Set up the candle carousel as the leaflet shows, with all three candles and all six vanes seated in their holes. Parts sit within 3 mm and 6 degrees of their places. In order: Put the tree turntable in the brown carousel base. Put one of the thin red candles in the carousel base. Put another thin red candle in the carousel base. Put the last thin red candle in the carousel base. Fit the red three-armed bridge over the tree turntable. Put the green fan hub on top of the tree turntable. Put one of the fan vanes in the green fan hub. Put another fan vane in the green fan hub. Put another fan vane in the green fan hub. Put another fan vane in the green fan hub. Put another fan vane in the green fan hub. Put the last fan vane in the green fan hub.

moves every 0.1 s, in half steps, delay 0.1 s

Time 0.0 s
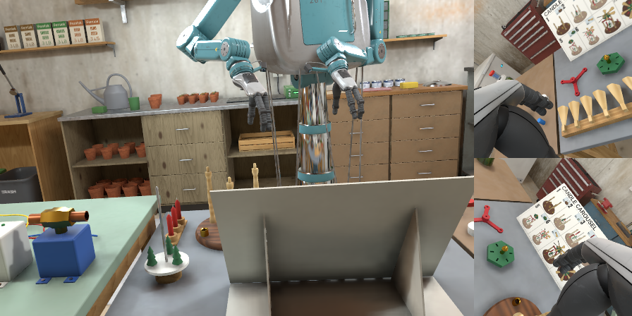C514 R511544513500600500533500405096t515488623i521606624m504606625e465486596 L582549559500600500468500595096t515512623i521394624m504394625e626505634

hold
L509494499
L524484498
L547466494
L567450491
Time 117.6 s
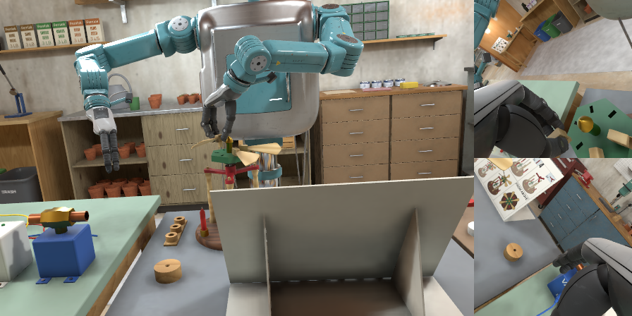C514 R417557489500600500532500405096t515488623i522606624m504606625e384494578 L486548494492600498582505443008t515463624i521441625m505440625e568504514

hold
hold
hold
hold
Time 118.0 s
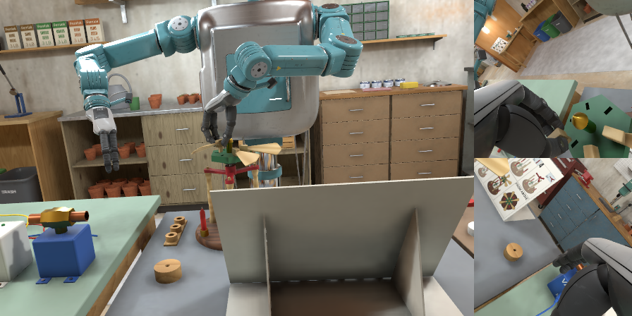C514 R417557489500600500532500405096t515488623i521606624m504606625e384494578 L486550494492600497582505443008t515463624i521441625m505440625e568504515

hold
hold
hold
Lt501492498m500504498
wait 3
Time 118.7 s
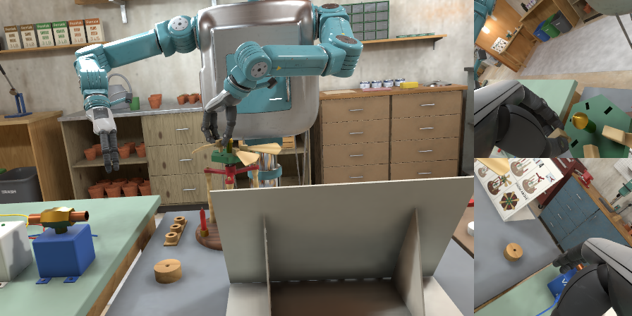C514 R417557489500600500532500405096t515488623i521606624m504606625e384494578 L486550494492600497582505443008t515464624i521441625m505441624e568504515

hold
L503502499501496498500
L506506500503494499500
L506508500503494499500
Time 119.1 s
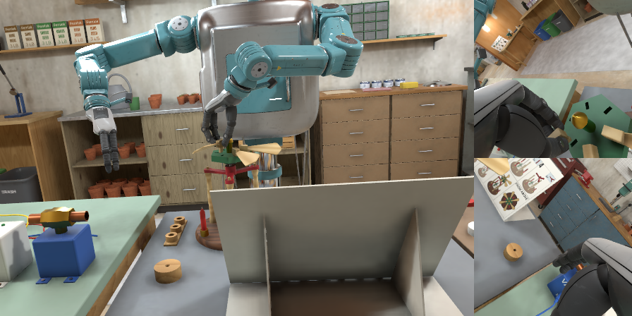C514 R417557489500600500532500405096t515488623i521606624m504606625e384494578 L486550494493600497583504444008t515464624i521441625m505441624e568504515

L502508501
L499510502
L499510502
L500508500
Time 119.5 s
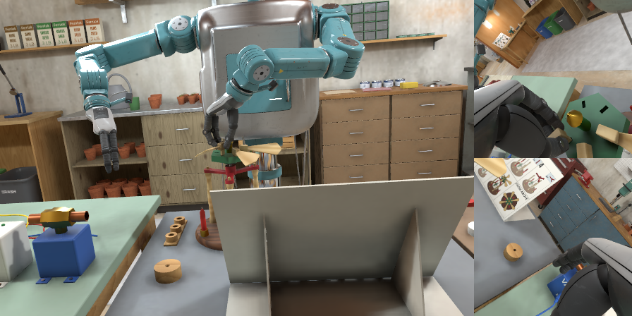C514 R417557489500600500532500405096t515488623i521606624m504606625e384494578 L487552494493600498584505446008t515464624i521441625m505441624e569505515

hold
hold
hold
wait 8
L497504501500500494500
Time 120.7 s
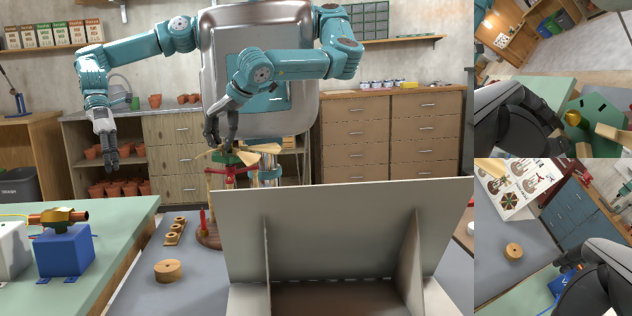C514 R417557489500600500532500405096t515488623i521606624m504606625e384494578 L487553494493600498584505446008t515464624i521441625m505441624e569506515

L495510502500500489500
L495512502499500491500
L497510501
L500508500499500497500
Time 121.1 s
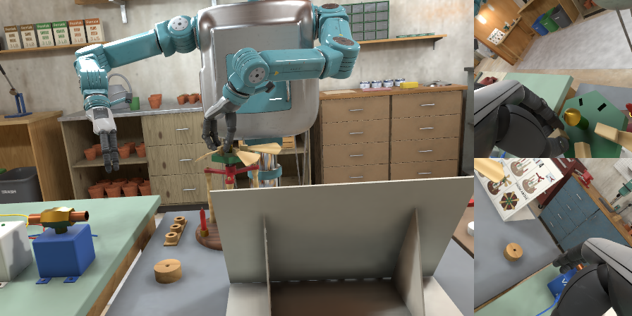C514 R417557489500600500532500405096t515488623i521606624m504606625e384494578 L486555494498600498584500445008t515464624i521441625m505441624e566505515

hold
L500502500
Lm499503499
hold
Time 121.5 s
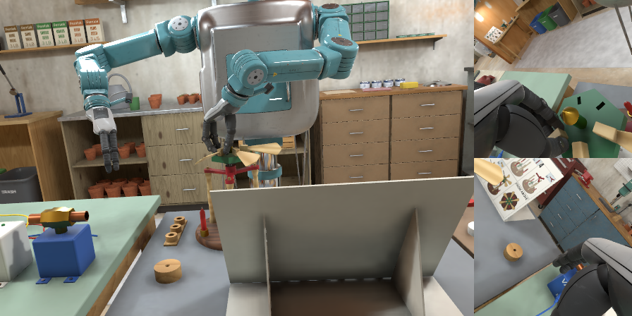C514 R417557489500600500532500405096t515488623i521606624m504606625e384494578 L486556494500600497584499445008t515464624i521441625m504441624e565505515

hold
L503500499500492500500
L505500498500480500500
L508500496500470500500
L510500497500464500500
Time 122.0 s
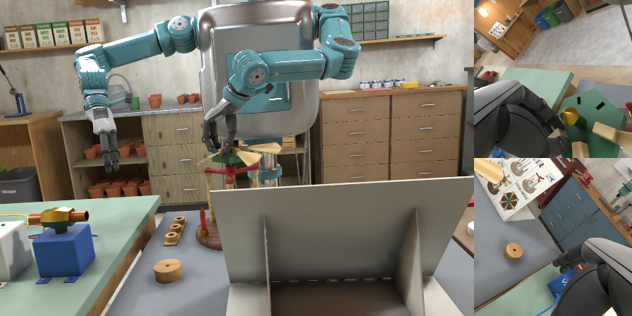C514 R417557489500600500532500405096t515488623i522606624m504606625e384494578 L487556494500600497587499451008t515464624i521441625m503441625e568506515

L510500497500462500500
L510500497499462502500
L510500497501462503500e539500500
L511500500502462501500
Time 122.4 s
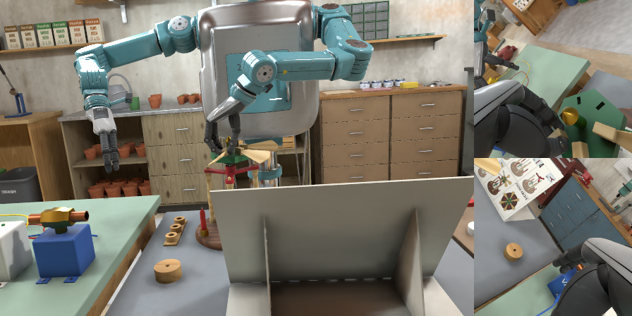C514 R417557489500600500532500405096t515488623i521606624m504606625e384494578 L489556493500600497597499476008t515464624i521441625m503441625e576507515

L511500500500462500500
L510500502500462500500
L510498502500462500500
L511500500500460500500
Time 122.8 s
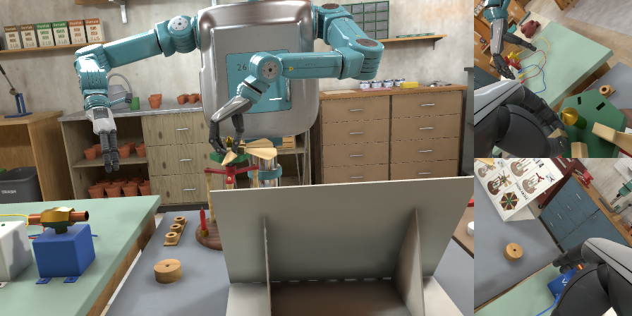C514 R417557489500600500532500405096t515488623i521606624m504606625e384494578 L491556493501600498600500504008t515464624i521441625m503441625e583507516

L510500502500460500500
L511500504500462500500
L511500506500462500500
L509500504500460500500
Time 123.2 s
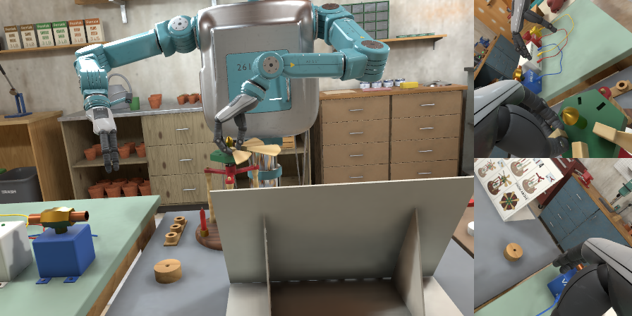C514 R417557489500600500532500405096t515488623i521606624m504606625e384494578 L493556494501600498595500532008t515464624i521441625m503441625e586509517

L509500505500460500500
L508500507500462500500
L508500507500462500500
L508500507500462500500
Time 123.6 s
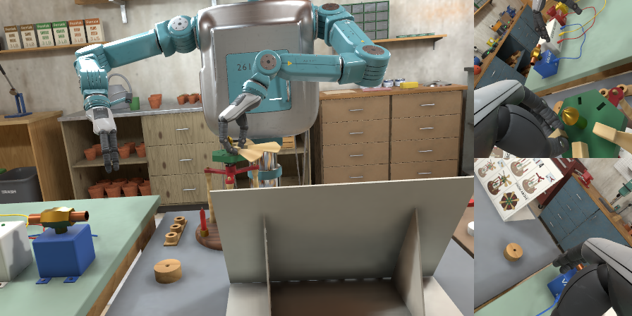C514 R417557489500600500532500405096t515488623i521606624m504606625e384494578 L495556495502600498582500558008t515464624i521441625m503441625e587512518

L508500507500462500500
L505500508500462500500e482510504
L505500510501462498500
L505500510501462498500
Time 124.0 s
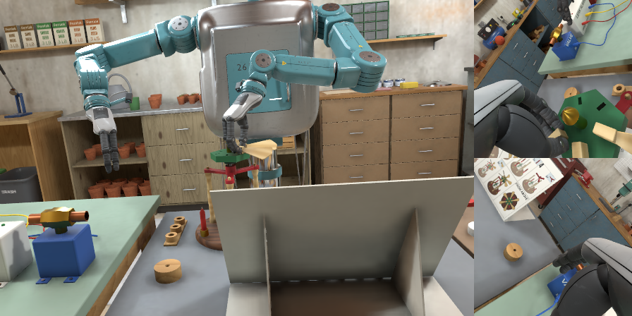C514 R417557489500600500532500405096t515488623i522606624m504606625e384494578 L497556496502600499562500578008t515464624i521441625m503441625e585516520

L503500510500460500500
L502500511500460500500
L501500513500462500500
L504500512500462500500
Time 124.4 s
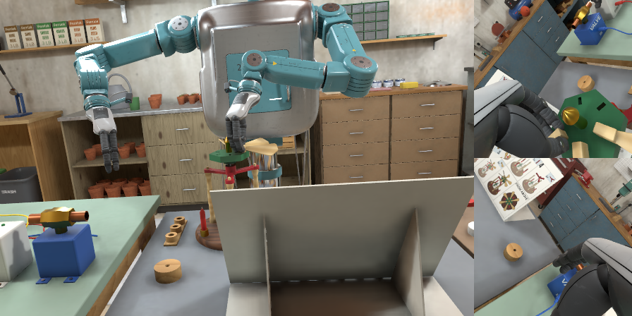C514 R417557489500600500532500405096t515488623i521606624m504606625e384494578 L498556499502600500537499593008t515464624i521441625m503441625e579519521

L503500510500462500500
L500500511501464498500e464506506
L501500509501470498500
L500500506498478499500
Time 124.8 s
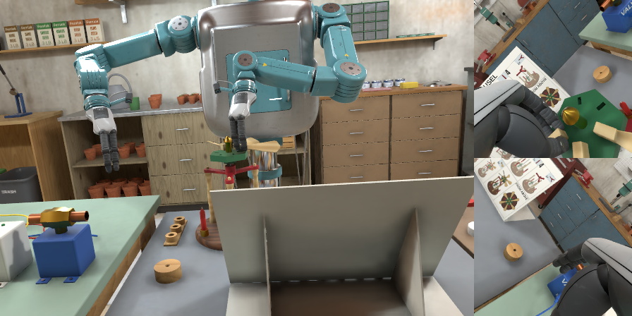C514 R417557489500600500532500405096t515488623i521606624m504606625e384494578 L498556501502600501511499599008t515464624i521441625m503441625e572522523

L501500503500492500500
L501500498501504498500
hold
L500500500500504500500
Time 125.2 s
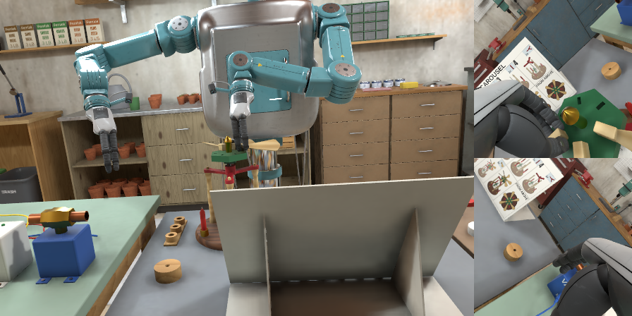C514 R417557489500600500532500405096t515488623i521606624m504606625e384494578 L498556502502600501503499600008t515464624i521441625m503441625e570522524

hold
hold
hold
Lt499492497i500506498m501502499
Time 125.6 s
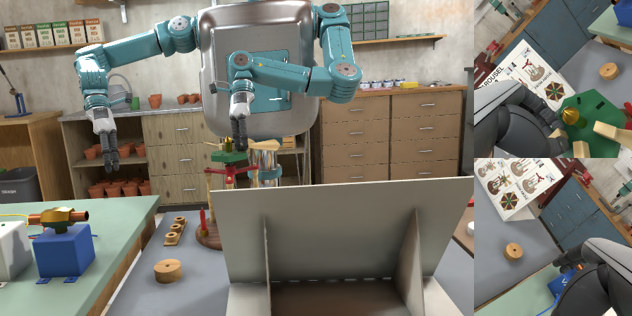C514 R417557489500600500532500405096t515488623i522606624m504606625e384494578 L498555502502600501504499600008t515464624i521441625m503441625e570522524

hold
hold
hold
L500502500t500495499i500503499
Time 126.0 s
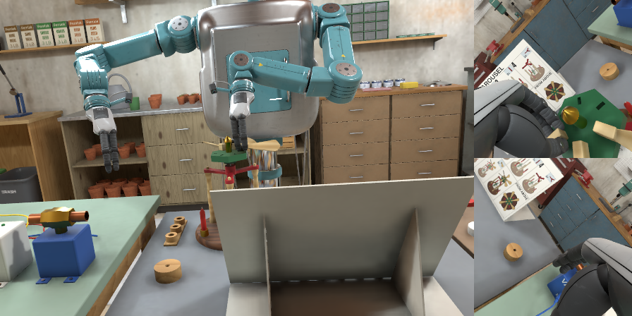C514 R417557489500600500532500405096t515488623i522606624m504606625e384494578 L498556502502600501504499600008t514464624i521441625m504440625e571522524

L501504498t500499500i500501500m500501500
Lt500501500i500499500m500499500
Lt500501500i500498500m500498500
Lt500502500i500497500m500497500
